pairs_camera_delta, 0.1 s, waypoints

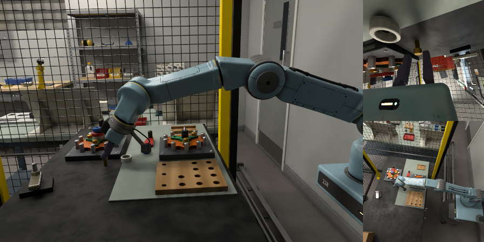R -213 93 738, -50 83 26, -4 27 -96, 26. Base. Camera 318, -3 -96 -27

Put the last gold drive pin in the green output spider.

position x=-8 y=+10 z=+5 rotation rx=-0.1 ry=-0.3 rz=-0.1 | base forward=+0 left=+0 turn_left=+0.0
